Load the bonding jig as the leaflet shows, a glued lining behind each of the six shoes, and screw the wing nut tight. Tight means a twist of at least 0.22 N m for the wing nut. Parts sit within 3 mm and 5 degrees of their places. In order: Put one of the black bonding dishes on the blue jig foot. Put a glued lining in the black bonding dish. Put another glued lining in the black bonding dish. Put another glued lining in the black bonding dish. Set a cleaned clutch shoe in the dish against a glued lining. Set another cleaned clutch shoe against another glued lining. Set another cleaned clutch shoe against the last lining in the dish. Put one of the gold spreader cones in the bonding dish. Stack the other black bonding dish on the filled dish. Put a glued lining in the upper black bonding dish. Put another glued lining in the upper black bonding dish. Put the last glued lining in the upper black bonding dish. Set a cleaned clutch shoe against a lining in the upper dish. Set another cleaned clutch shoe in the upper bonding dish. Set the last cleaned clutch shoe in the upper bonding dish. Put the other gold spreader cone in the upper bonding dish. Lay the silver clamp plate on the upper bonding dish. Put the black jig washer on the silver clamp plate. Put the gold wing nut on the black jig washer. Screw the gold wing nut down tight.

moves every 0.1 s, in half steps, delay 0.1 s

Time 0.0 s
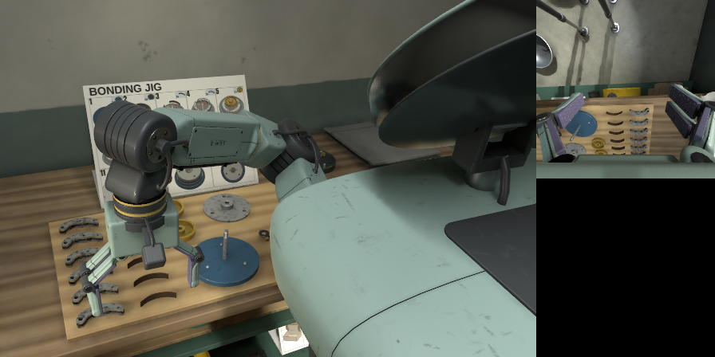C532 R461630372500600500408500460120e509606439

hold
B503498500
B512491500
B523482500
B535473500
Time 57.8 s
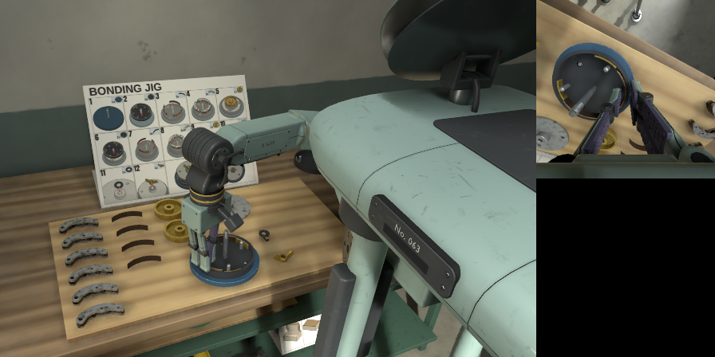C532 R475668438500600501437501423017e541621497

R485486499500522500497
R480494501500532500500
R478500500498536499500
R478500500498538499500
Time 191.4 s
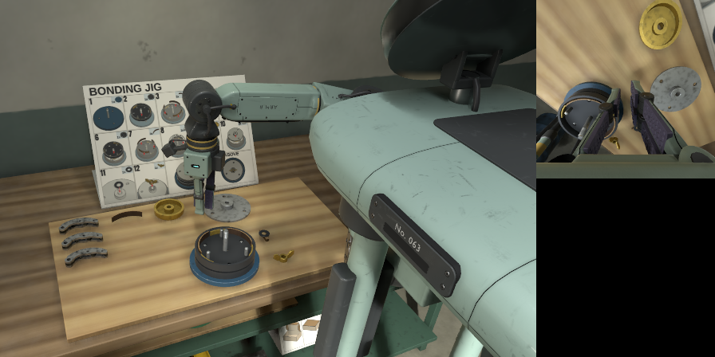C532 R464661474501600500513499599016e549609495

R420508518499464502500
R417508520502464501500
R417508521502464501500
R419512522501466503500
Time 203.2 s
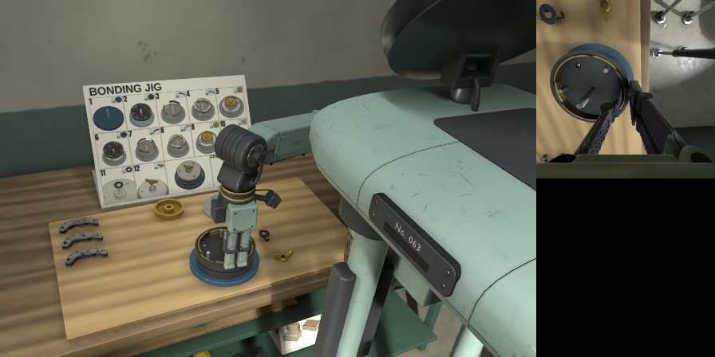C532 R489665436500600501536501407013e552622498

R504500500498488499500
R503504499
R501506498
R501508498
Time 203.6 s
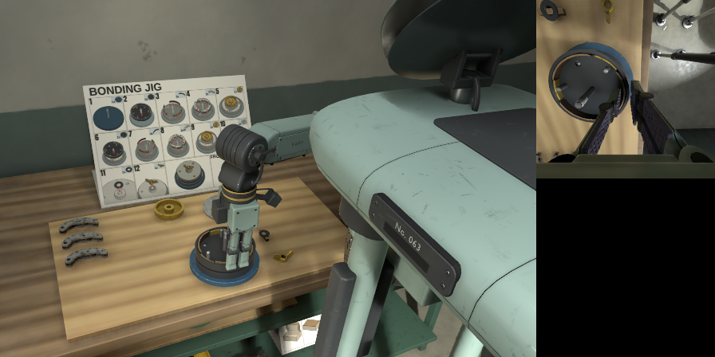C532 R490665436500600500541500409016e552624498

R501508498
R501508498
R500508500
R501506498
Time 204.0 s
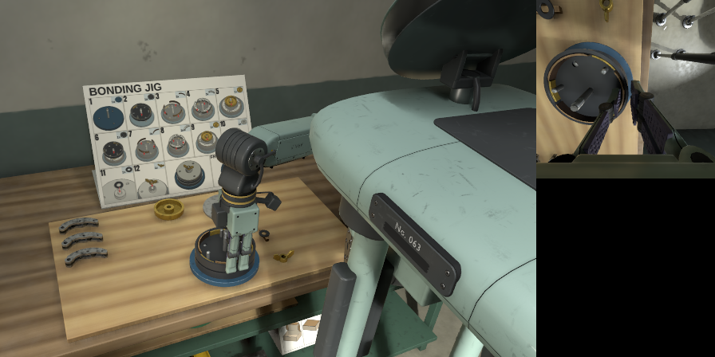C532 R490667436500600500541500409016e552625498

hold
R501500496
R501500496
R501500496
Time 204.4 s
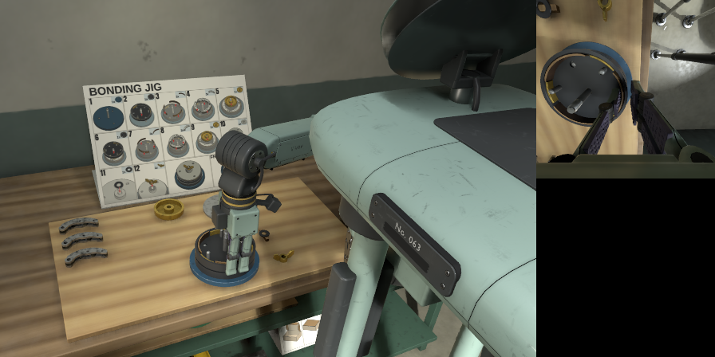C532 R490668435500600500541500409016e552625498

hold
hold
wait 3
R500498500
R499498502
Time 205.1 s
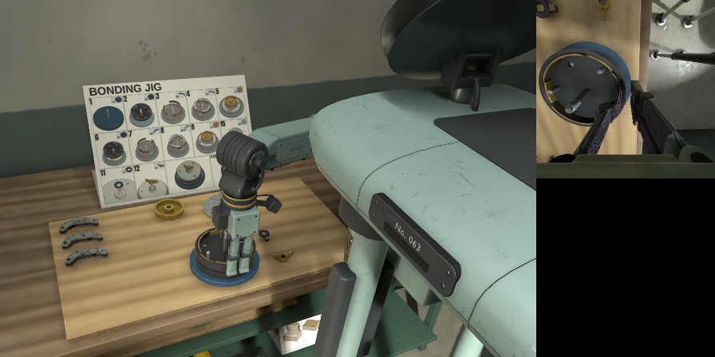C532 R490668435500600500541500409016e552624498

hold
R499500502
hold
hold
hold
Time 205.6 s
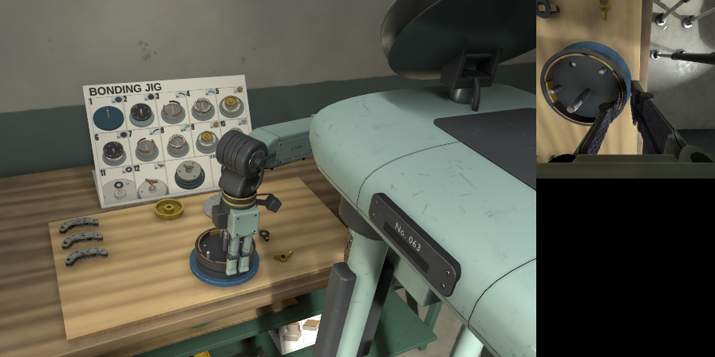C532 R490667435500600500541500409016e552624498

R499498502
R499494502
R499490502
R501476503
R499466502
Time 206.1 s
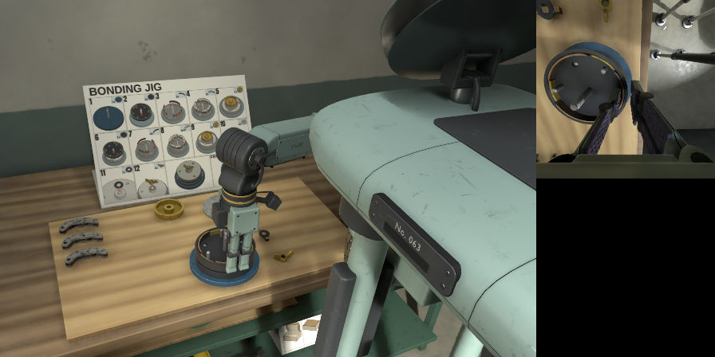C532 R490665436500600500541500409016e552623498

R493466497500510500500
R485476494500520500505e487466495
R478486491500530500500
R473494492500536500503
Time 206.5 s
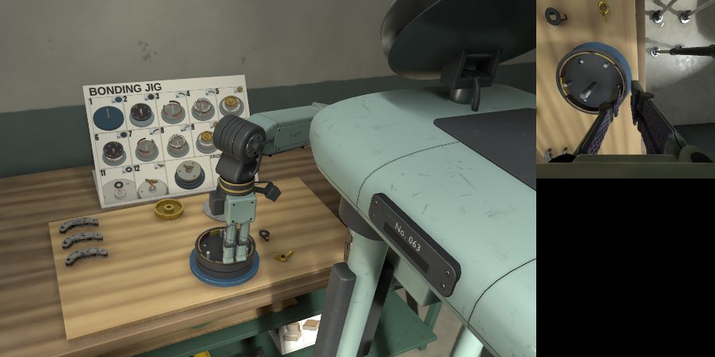C532 R488660435500600500532500405018e550619498

R470496488500540500500
R469498490500542500500
R469498492500540500500
R467500496500540500500
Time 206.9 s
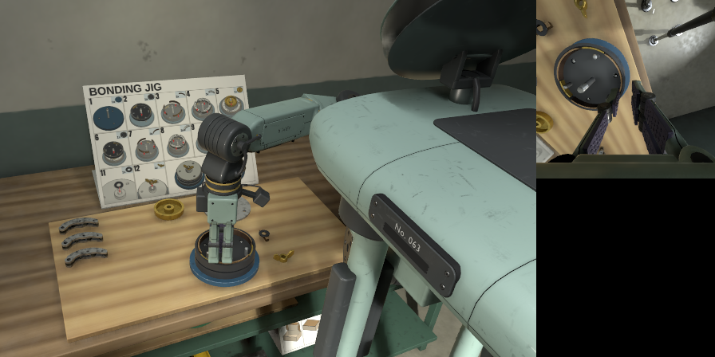C532 R481659433500600500501500400019e544611496

R468500500500540500505
R466500504499540502503
R466500504499542502500
R467502502499540502500
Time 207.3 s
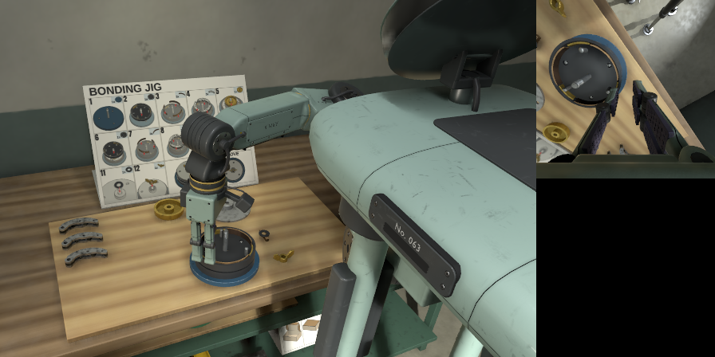C532 R474659433500600500471500404022e540606494

R467502502502540501500
R466500504502540501500
R466500504500540500500e484474487
R469500503499540502504
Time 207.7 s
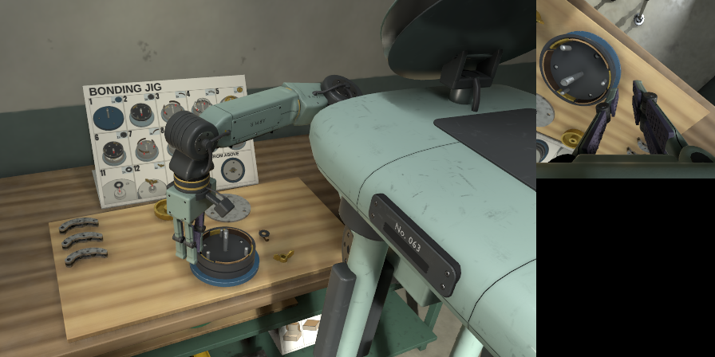C532 R467659434501600500445501416022e535601492

R469502503499540502500e475510499
R466502504499540502504e469522503
R468504505500540500500
R468502505502542501500
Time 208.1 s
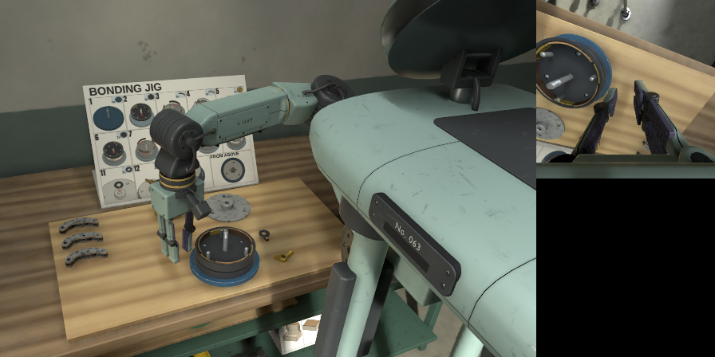C532 R460660434500600500424500436027e530603491

R469500503500540500500
R467500502500540500500
R466500504499540502505e474516496
R466500504501540503500e472526500
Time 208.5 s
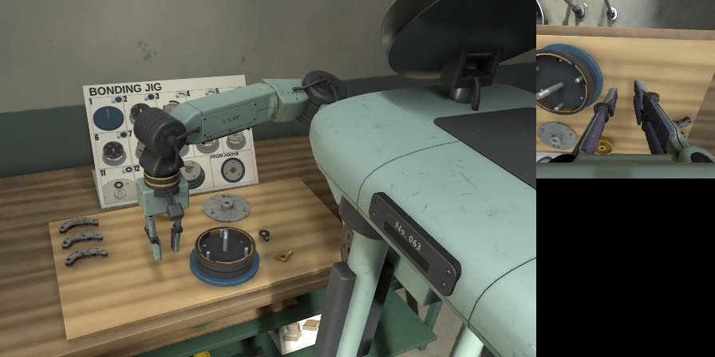C532 R454660435501600500410501457028e527600489

R467502509500540500500
R464502510500540500500
R465506512500540500500
R465506512501540503500
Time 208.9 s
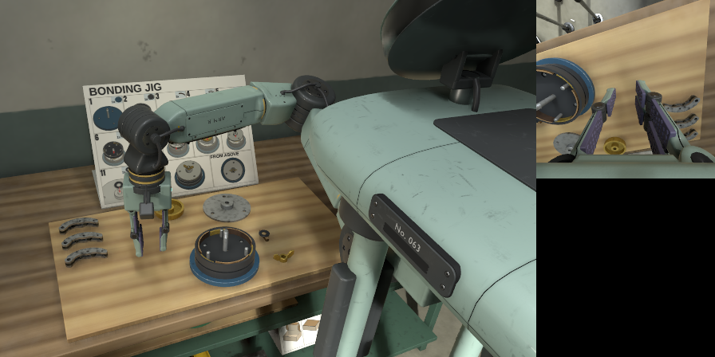C532 R446660437501600500401501489032e520603488

R465506514501540503500
R465504512500540500503
R466504510500540500500
R466504510502540501496e477512493
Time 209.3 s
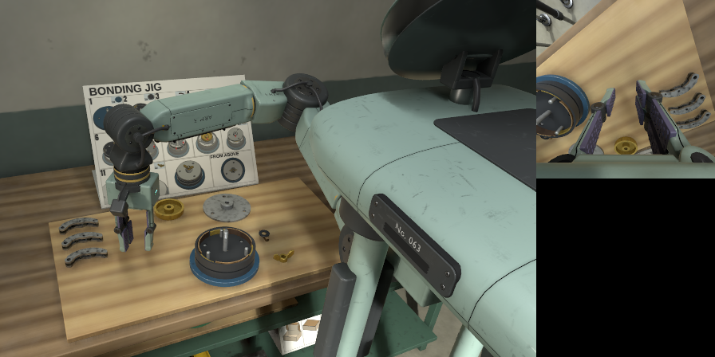C532 R439662439501600500402501518035e516601486

R466506510501540503500e475528499
R466506510499540502500
R466506510500540500500
R465506512500540500500
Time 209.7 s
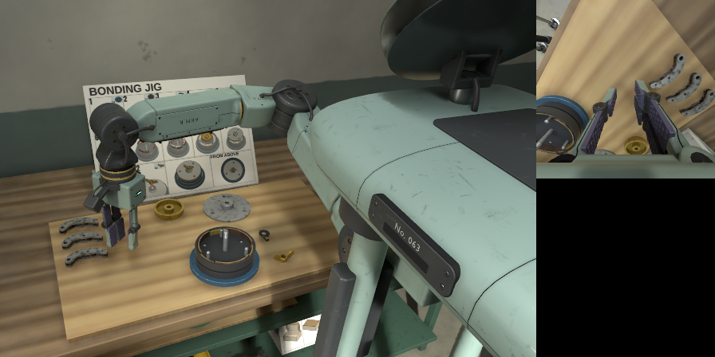C532 R433663441500600500410500543029e512605485

R463506512500540500500
R465506512502540501500
R466504510501538503500
R465506512501540503500
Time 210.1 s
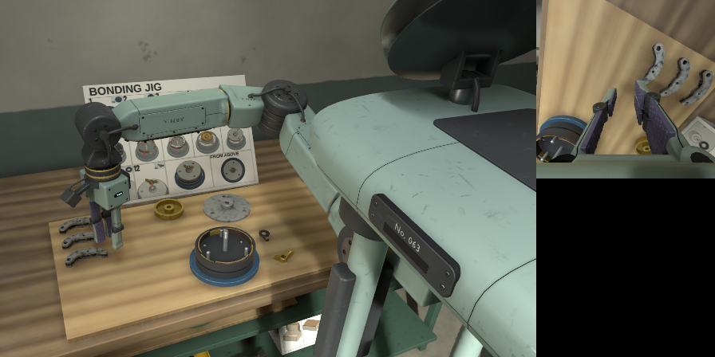C532 R424664444500600500428500569029e506604481

R465508512500540500500
R465512512500540500500
R463514512499540502500
R465516512501540503500
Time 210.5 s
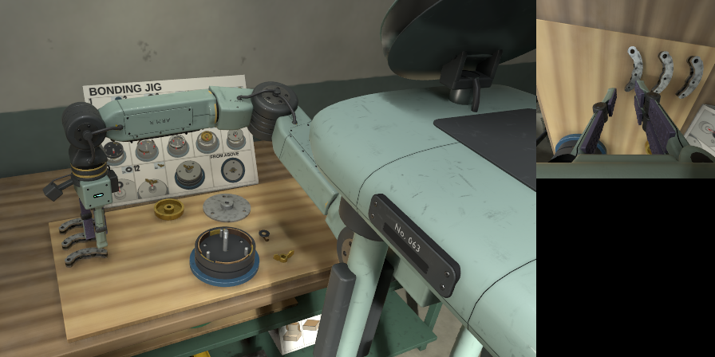C532 R417666447500600500451500587029e501605478

R467524507502530501500
R474530501500518500500
R484532498500508500500
R492526499
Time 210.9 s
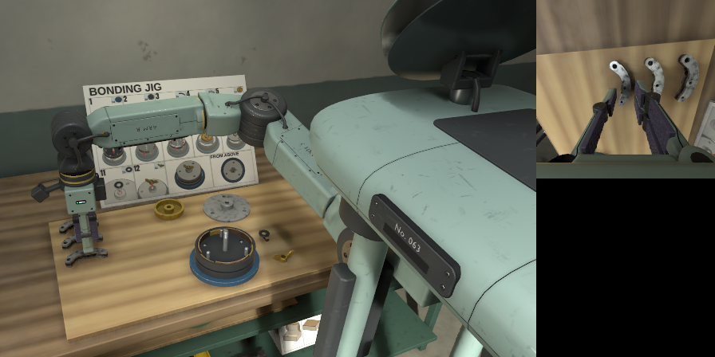C532 R411672447501600500465500594029e497608476

R497520501
R499516502
R502512501
R501508498
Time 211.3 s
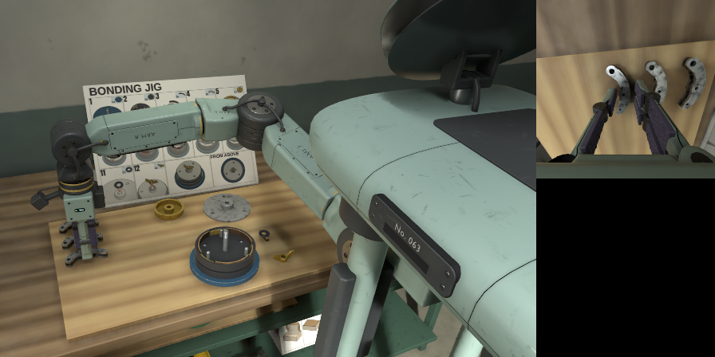C532 R411675447500600501465500594029e496609476

hold
R500502500
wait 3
R502500501500500500493
R502498501500500500471
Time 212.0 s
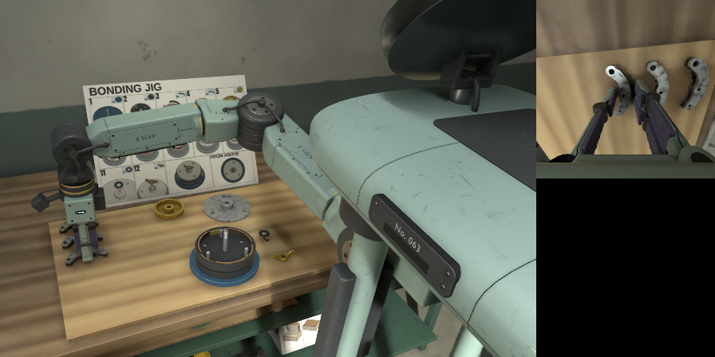C532 R411676447500600501465500594029e496610477

R502498501
hold
hold
hold
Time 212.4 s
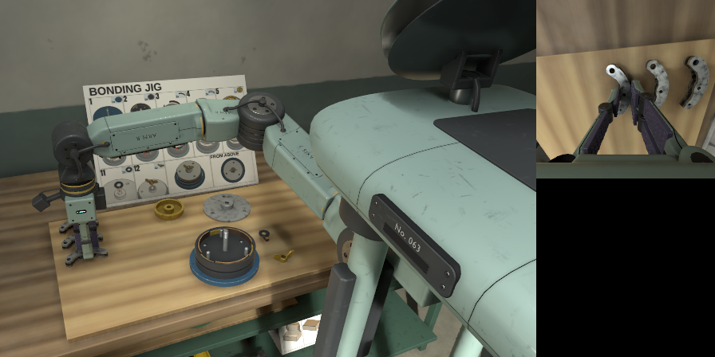C532 R412676448500600501465500594017e497610477

hold
hold
hold
hold
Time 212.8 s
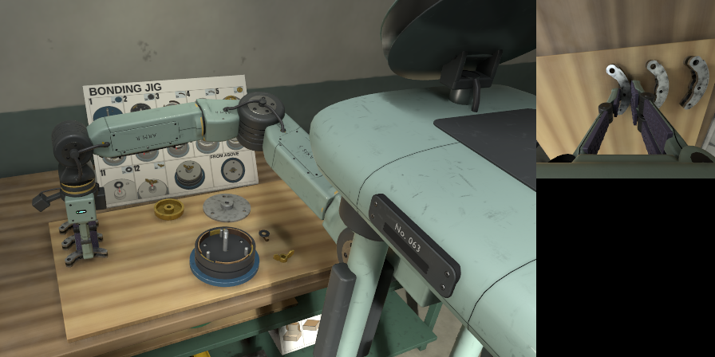C532 R412676448500600501465500594016e497610477

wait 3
R500498500
R500494500
R500486500
R503478499
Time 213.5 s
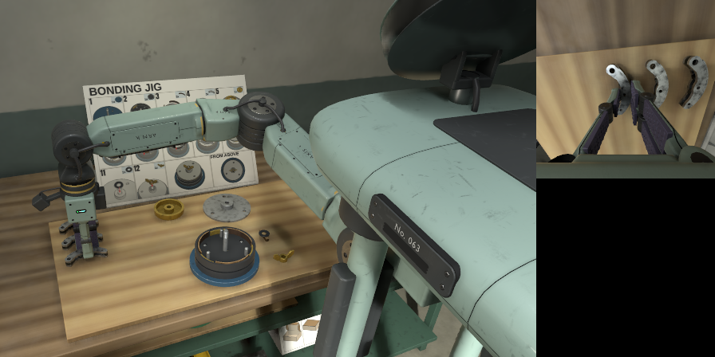C532 R412675448500600501465500594016e497609477

R506470500500498500500
R513468501500494500500
R535468503500482500500
R558468505500470500500
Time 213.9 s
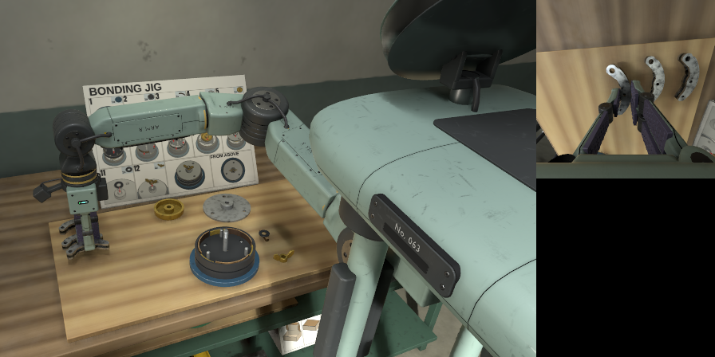C532 R415668448500600501460499591016e500606478

R573468507498464499500
R574470507498462499500
R573478507499462497500
R575486505501460498500
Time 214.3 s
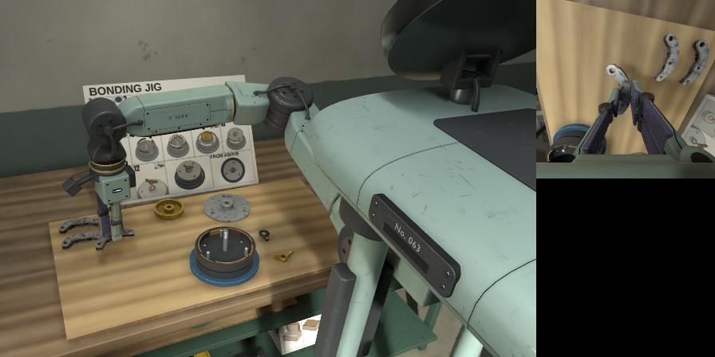C532 R428663449499600500440499580016e510603483

R573490505501462498500
R573490507498462499500
R571488506498462499500
R573486505499460497500
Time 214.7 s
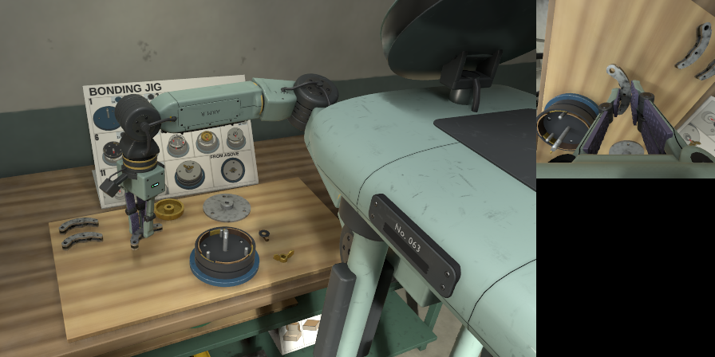C532 R445661450499600500418499557016e527602490

R574486503501462498500
R572490502501464498500
R574494503499468497500
R573498505499474497500
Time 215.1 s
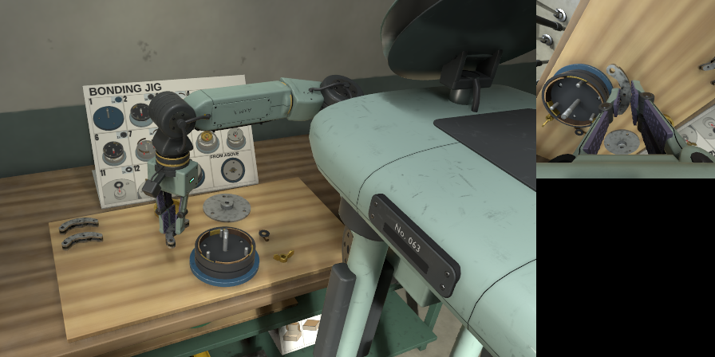C532 R460658451499600501406499534016e540603493

R571502504498478499500
R566504502500480500500
R540506502501488498500
R515510501
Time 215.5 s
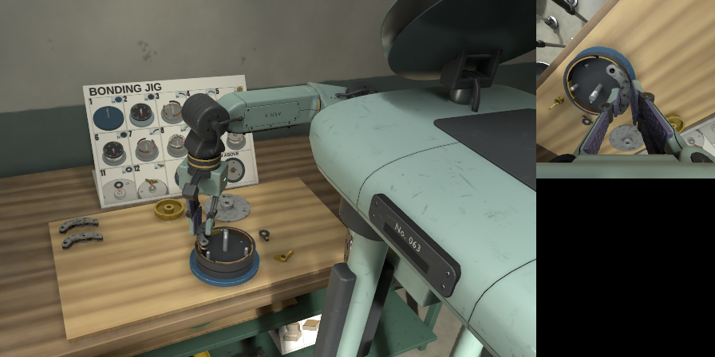C532 R473659451499600501402499522016e551606495

R500510500499500497500
R500508500
hold
R500500500
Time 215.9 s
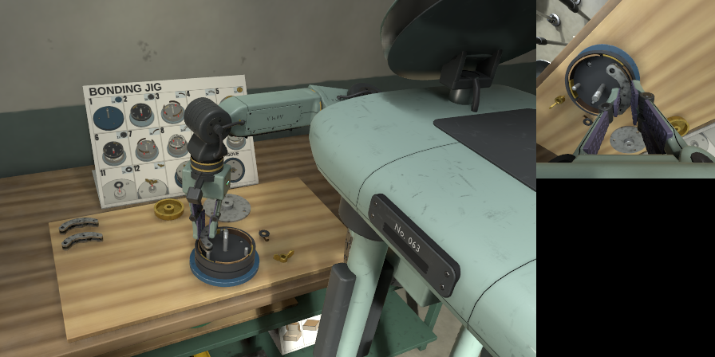C532 R473661452500600500402500521016e552607495

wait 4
R498500499
R498502499
R498504499499500502500
R501506498
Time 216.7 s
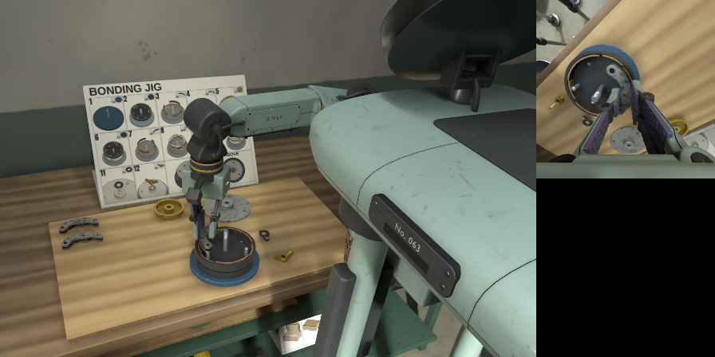C532 R473661452500600500402500521016e552607495

R501506498
hold
R498502499
R500502500
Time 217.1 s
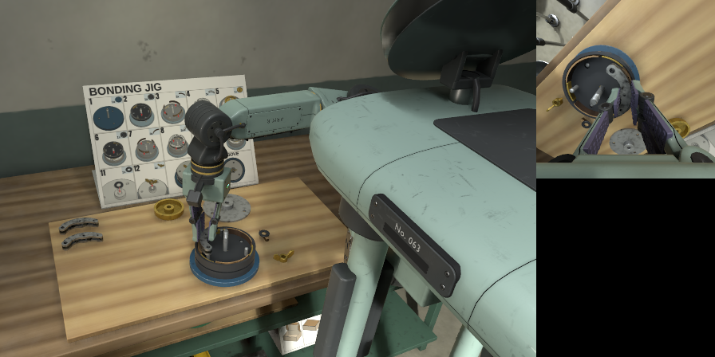C532 R473662451499600500402499521016e552608495

R500504500
R500502500
hold
hold
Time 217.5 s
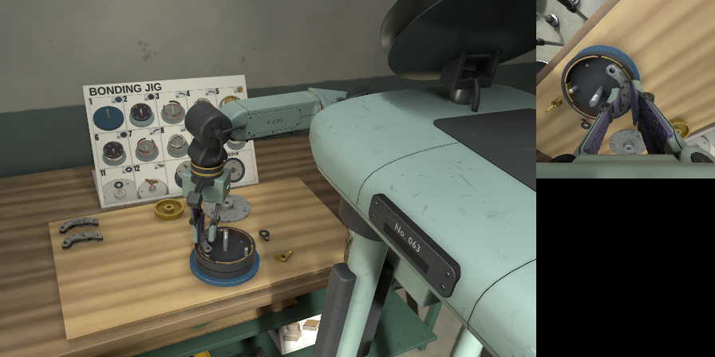C532 R473663451499600500402499521016e552608495

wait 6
R502500501
R502502501501500498500
hold
R500504500
R498504499
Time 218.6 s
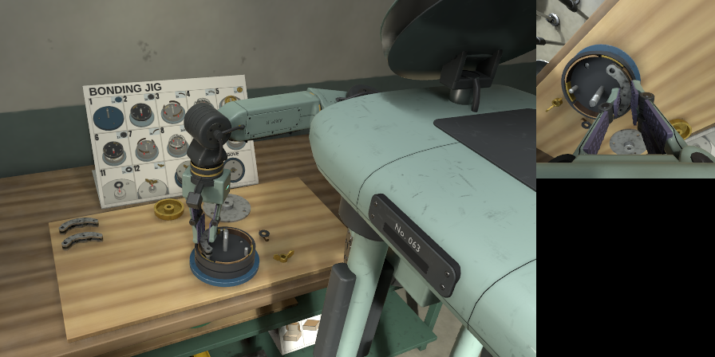C532 R473663451500600500402500521016e552608495

R498504499500498500500
R498502499500496500500
R500502500
R500502500500498500500
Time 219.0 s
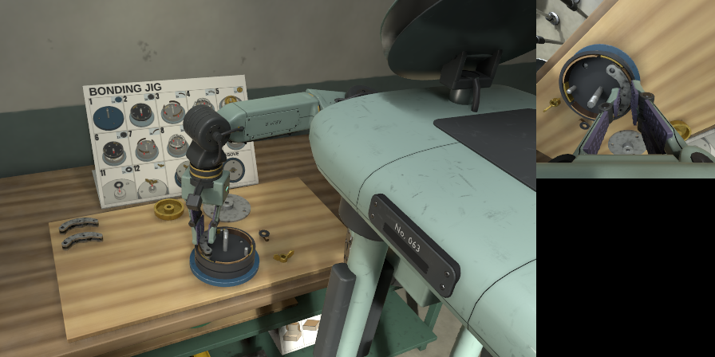C532 R473664451500600500402500519016e551608495

R498502499
R498500499498498499500
hold
hold
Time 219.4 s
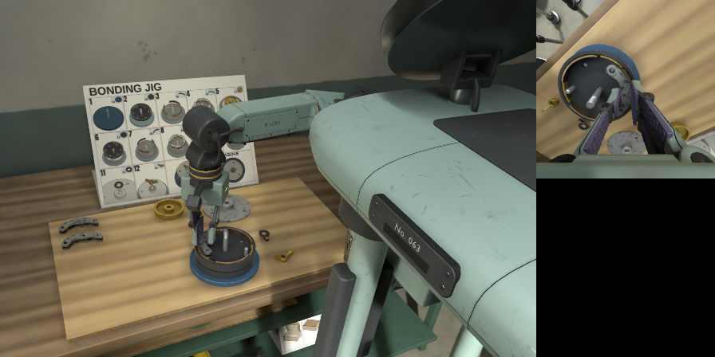C532 R473665451501600500402501518016e551609495

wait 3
R502500501
hold
R500500500500500500515
R500500500500500500505
